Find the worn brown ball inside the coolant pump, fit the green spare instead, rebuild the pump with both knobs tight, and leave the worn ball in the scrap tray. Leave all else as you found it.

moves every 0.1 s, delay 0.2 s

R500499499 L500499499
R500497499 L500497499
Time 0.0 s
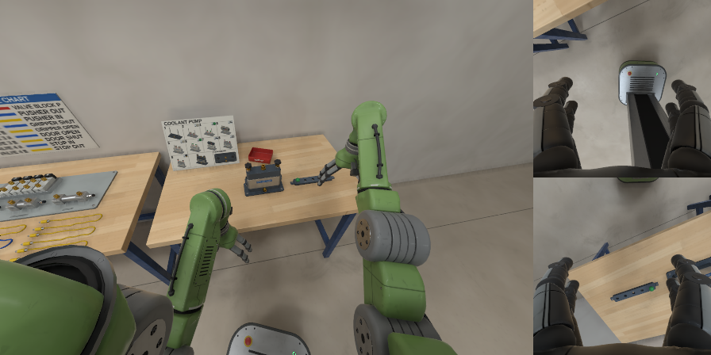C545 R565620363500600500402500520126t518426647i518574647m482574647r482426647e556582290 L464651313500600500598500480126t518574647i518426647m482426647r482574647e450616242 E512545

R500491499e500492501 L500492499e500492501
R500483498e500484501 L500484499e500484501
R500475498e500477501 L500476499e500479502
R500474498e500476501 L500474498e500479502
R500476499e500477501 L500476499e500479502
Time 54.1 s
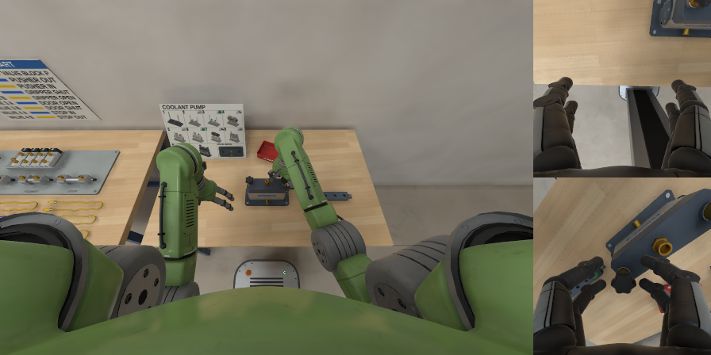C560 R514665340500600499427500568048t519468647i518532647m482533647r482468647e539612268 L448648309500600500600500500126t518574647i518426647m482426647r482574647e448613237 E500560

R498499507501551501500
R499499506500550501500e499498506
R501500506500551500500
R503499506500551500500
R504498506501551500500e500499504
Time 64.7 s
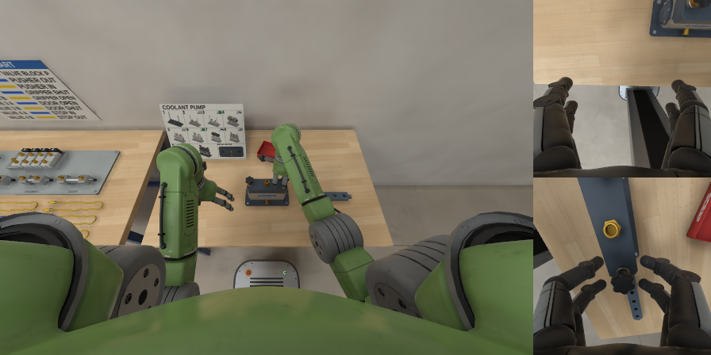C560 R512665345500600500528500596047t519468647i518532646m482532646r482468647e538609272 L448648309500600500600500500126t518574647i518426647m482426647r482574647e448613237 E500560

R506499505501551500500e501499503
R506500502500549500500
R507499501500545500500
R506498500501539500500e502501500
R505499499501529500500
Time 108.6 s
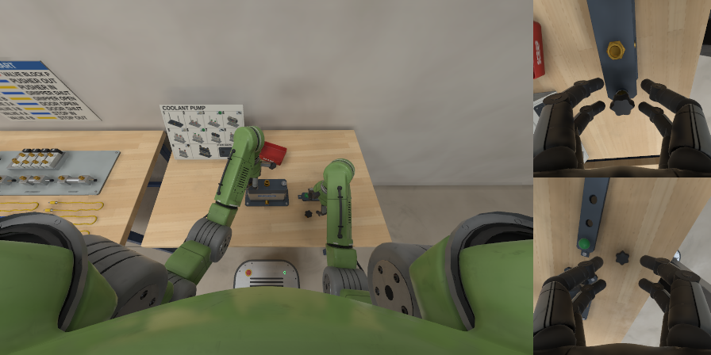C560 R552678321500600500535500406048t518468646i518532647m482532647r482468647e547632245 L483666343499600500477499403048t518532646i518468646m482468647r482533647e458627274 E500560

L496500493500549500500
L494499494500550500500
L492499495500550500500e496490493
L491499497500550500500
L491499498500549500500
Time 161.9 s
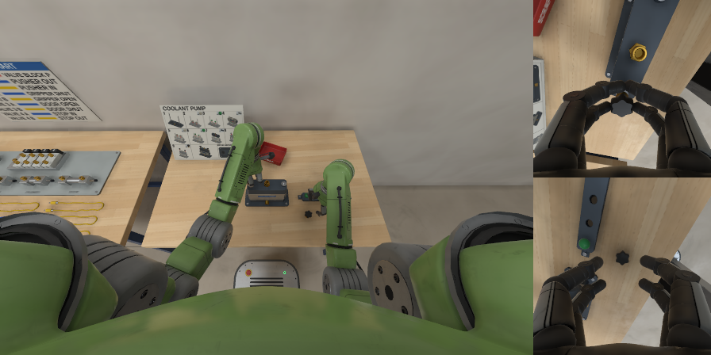C560 R552679320500600500535500406048t518468646i518532647m482532647r482468647e547632245 L483665345499600499533499406000t518510641i518497639m482477646r482523646e459627276 E500560

Lm500522492
Lt500499500i500501500r500478492
L500499499t500500499i500500499m500521492
Re500505502 Lt500501500i500499500m500520493r500479493
L500497499r500480493
L499494499t500498499i500502499m500523491r500476491
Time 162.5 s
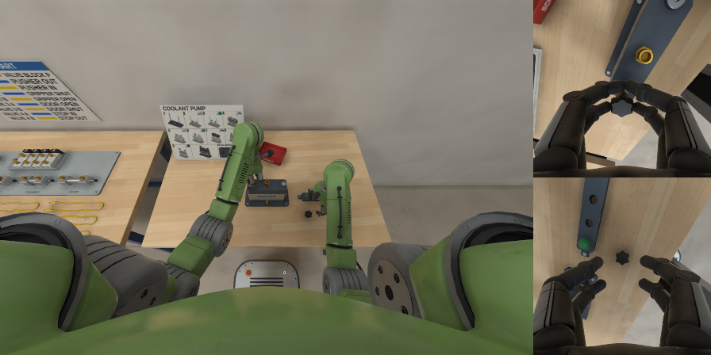C560 R552679321500600500535500406048t518468646i518532647m482532647r482468647e547632245 L483665346499600499542499409000t518510642i518496640m482477646r482523646e459627277 E500560

L499490499t500496498i500505497m500525489r500474489
L499488499
L500488498t500497499i500504498
L500490498i500503499m500525490
L498492498
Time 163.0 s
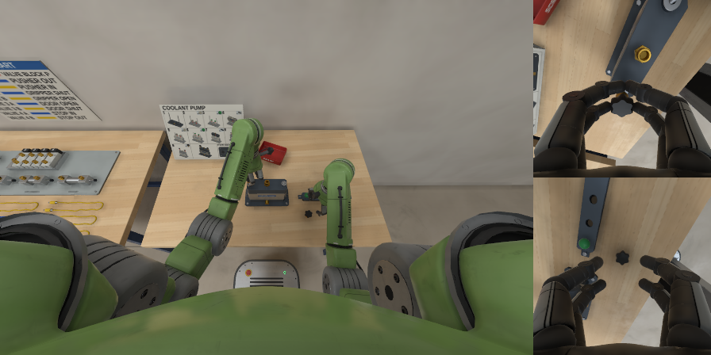C560 R552678320500600500535500406048t518468646i518532647m482532647r482468647e547633245 L483661346499600499542499409000t518510641i518497639m482478645r482523646e459625277 E500560

L497491497500501500500
L494490494t500498499i500503499m500524490r500475490
L490490491500501500500t500499500i500502500m500523491r500476491e494488490
L485493486500502500500i500501500r500477491
L481496482500503500500t500499500m500522492
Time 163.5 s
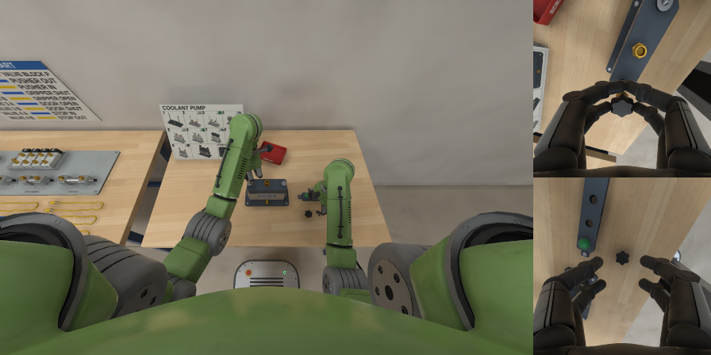C560 R552678320500600500535500406048t518468646i518532647m482532647r482468647e547633245 L482656344499600499541499409000t518509641i518497639m482478645r482523646e459621276 E500560

L478502478500503500500t500500499i500500499m500521493r500478492e489497476
L477506477500503500500t500500499i500499500r500479492
L476510476500503500500t500501500m500520492
L478513477500503501500t500498500i500503499m500523491r500476491
L480518479499503501500t500495498i500506497m500527488r500472488
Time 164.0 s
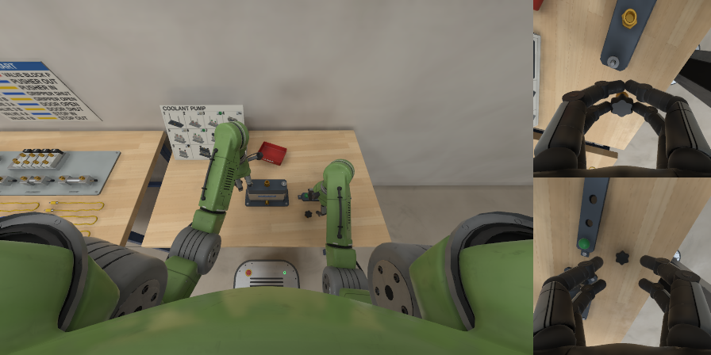C560 R553679321500600500535500406048t518468646i518532647m482532647r482468647e547633245 L472657335500600500536500407000t518510641i518496639m482477646r482523646e453620265 E500560

L481521481499503500500i500507497m500528488
L483524482500504500500t500497498i500504498m500526489r500474489
L485527483500504501500t500499499i500502499m500524490r500476490
L486530484500503501500t500499500i500501500m500522491r500477491
L486531486500503500500t500499500
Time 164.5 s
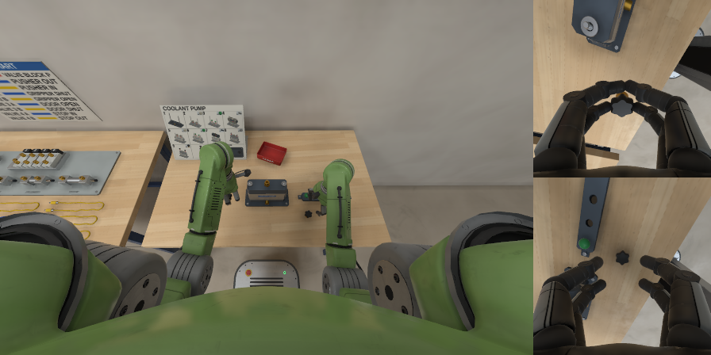C560 R553679321500600500535500406048t518468646i518532647m482532647r482468647e547633245 L461666325500600500530500405000t518509641i518497639m482478645r482523646e449626252 E500560

L489532489500503500500t500498499i500502499m500524490r500475490
L492532492500503500500t500498499i500502499m500523491r500476491
L496532494500503500500t500499499i500501499m500522491r500477491
L497533495500503500500m500522492r500478492
L499530496501503500500i500500499m500521492
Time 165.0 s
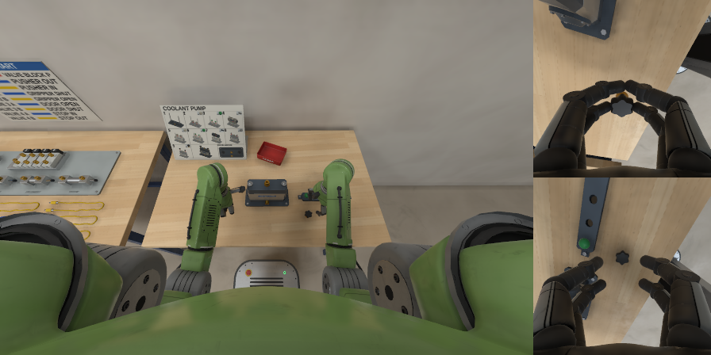C560 R553679321500600500535500406048t518468646i518532647m482532647r482468647e547633246 L455684319499600499525499403000t518510641i518497639m482478645r482523646e448634243 E500560

L500526497501503500500t500498499i500502499m500524490r500476490
L501522498t500496499i500504498m500526489r500474489
L501518498500502500500t500496498i500506497m500527488r500472488
L501513499
L501510499501501500500t500497499i500504499m500526490r500474489
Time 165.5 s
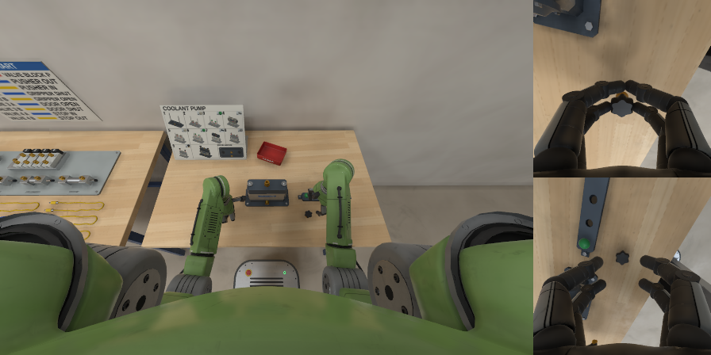C560 R553679321500600500535500406048t518468646i518532647m482532647r482468647e547633245 L455699317500600499520499402000t518510641i518497639m482478645r482523646e448638241 E500560

Lt500498499i500502499m500525490r500475490
L500501499m500524490
Lt500499499i500502499m500523490r500476490
Lt500499500i500501500m500523491r500476491
R500497499 L500497499i500502500
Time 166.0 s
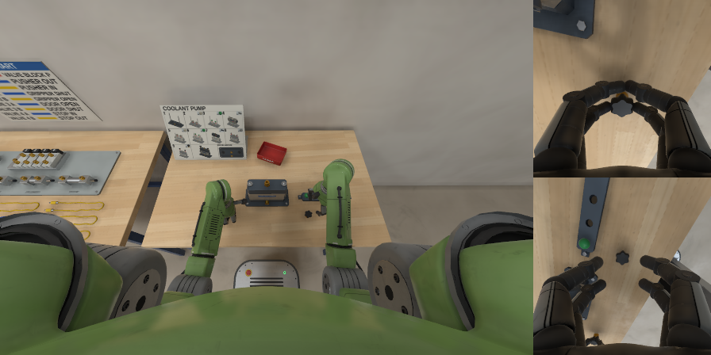C560 R553679321500600500535500406048t518468646i518532647m482532647r482468647e547633245 L455704317499600500518500402000t518510641i518497639m482478645r482523646e447639240 E500560

L499498499t500497499i500503499m500525490r500474490
L499500499t500498499m500524491r500475490
L499503499t500499499i500501499m500523491r500477491
L500504499i500500499m500521492r500478492
L500504499t500500499i500499500r500479492
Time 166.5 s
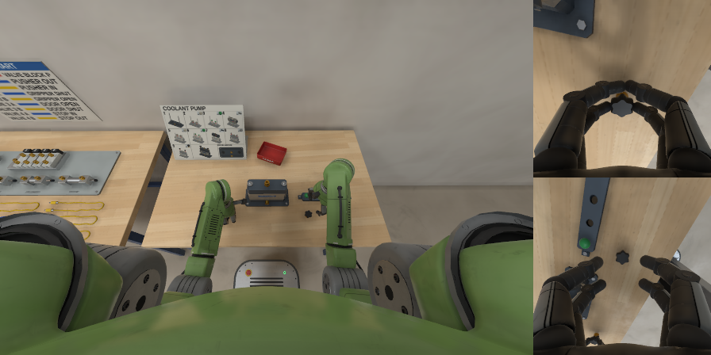C560 R553678321500600500535500406048t518468646i518532647m482532647r482468647e547633246 L455704317499600500518500402000t518510641i518497639m482478645r482523646e447639240 E500560

L500502500t500499500i500501500m500522492r500477492
L499501500t500497499i500504498m500525490r500474489
Lt500494498i500507497m500528488r500471488
Lt500496498i500506497m500527488r500472488
Lt500497499i500503499m500525490r500474490
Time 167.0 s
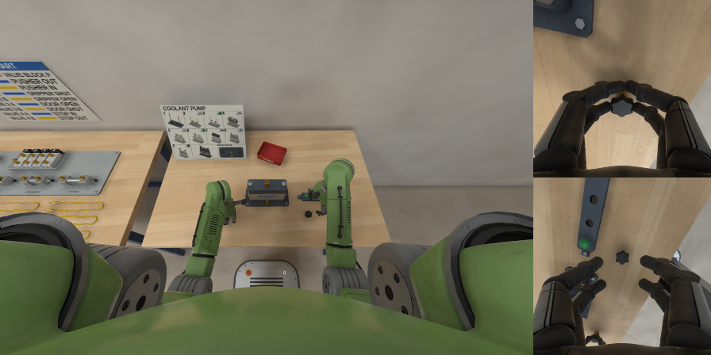C560 R553678321500600500535500406048t518468646i518532647m482532647r482468647e547633246 L454706317499600500518500402000t518510641i518497639m482478645r482523646e447639241 E500560

Lt500499499i500502499m500524490r500476490
Lt500499500i500501500m500523491r500477491
L500500499t500500499i500501500m500522492r500478492
L501501499t500500499i500499500m500521492
L501501499t500500499r500479492
Lt500498500i500502499m500523491r500476491
Lt500494498i500508496m500529487r500471487
Lt500492497i500510495m500531486r500468485
Lt500495498i500506497m500528488r500471487
L499500499t500497498i500503498m500526489r500474489
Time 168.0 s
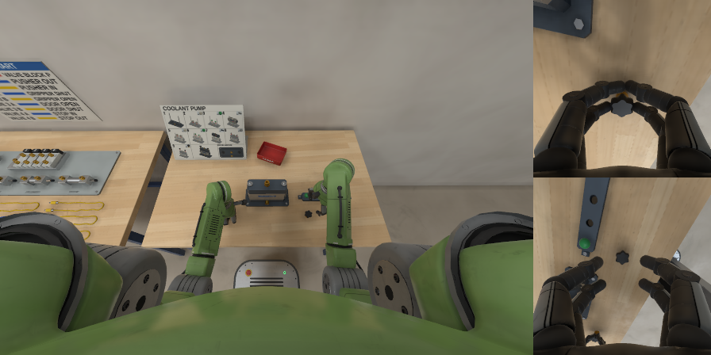C560 R553678321500600500535500406048t518468646i518532647m482532647r482468647e547633246 L455706317499600500518500402000t518509641i518497639m482478645r482523646e447639240 E500560

Lt500499500i500501500m500524491r500476491
Lt500499500i500501500m500523491r500477491
Lt500501500i500500501m500522492r500478492
Lt500506502i500492503m500513496r500487496
Lt500516504i500479506m500499500r500501500
Lt500520504i500473506m500491501r500508501
Lt500515503m500490501r500509501
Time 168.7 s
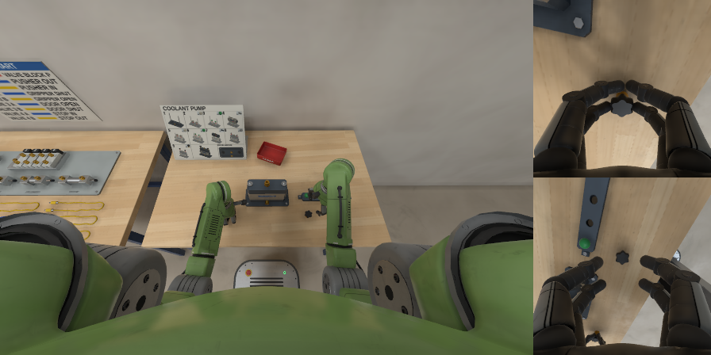C560 R553678321500600500535500406048t518468646i518532647m482532647r482468647e547633246 L454706317499600500518500402005t518514643i518493641m482477646r482524646e447639240 E500560

L500500499r500508500
Lm500497500r500503500
hold
hold
hold
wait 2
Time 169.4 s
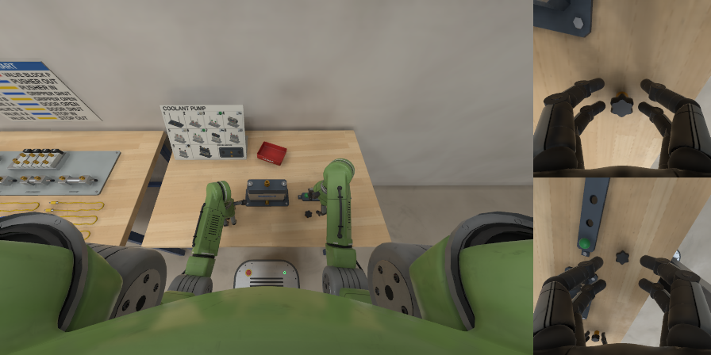C560 R553678321500600500535500406048t518468646i518532647m482532647r482468647e547633246 L454706317499600500518500402047t518532647i518469646m482468647r482532647e447639240 E500560

R500502499e500506501 L500498499e500506501
L500493499500501500500
L500486499
L500480499500501500500
L499476499
L499472500499501500500
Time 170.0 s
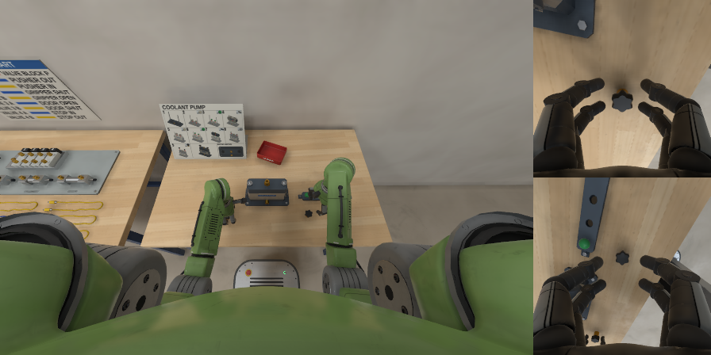C560 R553677321500600500535500406048t518468646i518532647m482532647r482468647e547633246 L454701317499600500517500402047t518532647i518469646m482468647r482532647e447639240 E500560

L502468500499502500500
L505464500500502500500t500502500i500498500m500499500r500501500
L507462502500502500500
L507462504499502500500t500503500i500497500m500498500r500502500
L511462506499503500500i500497500m500497500r500503500
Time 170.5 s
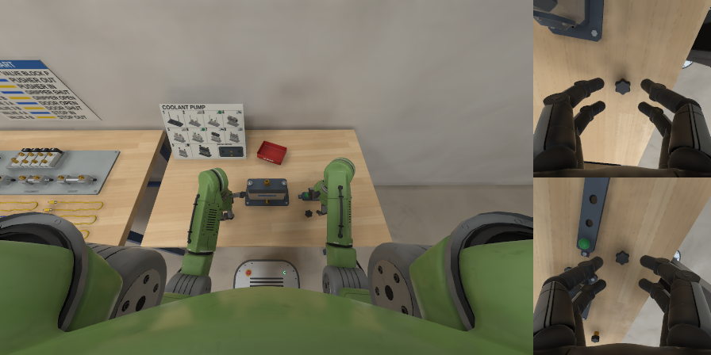C560 R553677321500600500535500406048t518468646i518532647m482532647r482468647e547633246 L455684318499600500515500401049t518533647i518468646m482468646r482532647e448635241 E500560

L514463509t500502500m500497500
L518465512500502500500t500503500i500497500m500496500r500504500e504476519
L522468514500502500500e505472520
L525472516500502500500t500504500i500496500m500496500r500504500e507472521
L527477517500502500500m500498500
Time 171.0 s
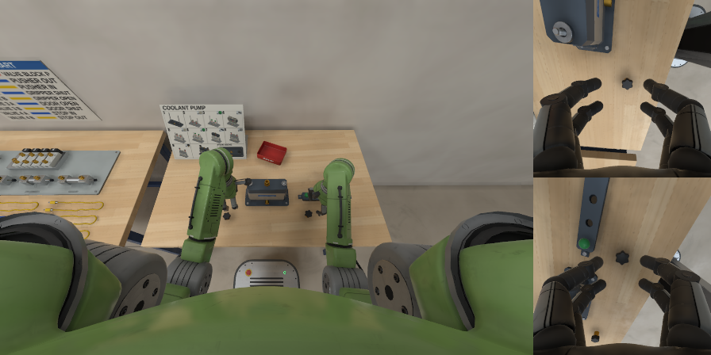C560 R553679321500600500535500406048t518468646i518532647m482532647r482468647e547634246 L463666323499600500510500401056t518536647i518464646m482464646r482536646e449628249 E500560

L529481518500503500500t500504500i500496500m500496500r500504500
L531485519t500502500
L534492520500502499500t500503500i500496500m500496500r500504500
L536498521501502499500
L535505521501502499500t500504500i500496500m500496500r500504500
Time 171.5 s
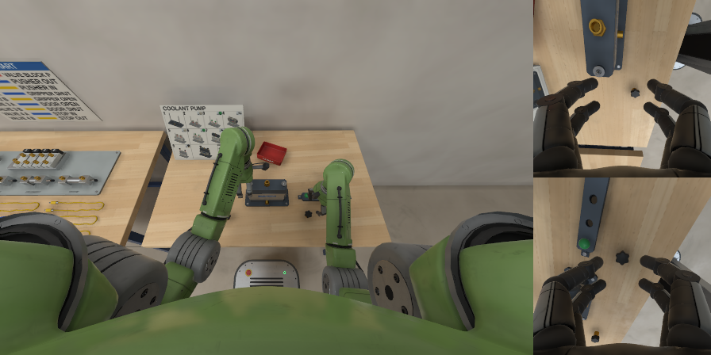C560 R553679321500600500535500406048t518468646i518532647m482532647r482468647e547633245 L478656333498600499506499400065t518541647i518460646m482459646r482541646e454618263 E500560

L532510519501502499500m500498500r500502500
L526515514501502499500t500504500i500496500m500496500r500504500
L519518509501502499500t500502500r500502500
L511519505t500503500i500497500m500496500r500503500
L506517502501501499500m500498500
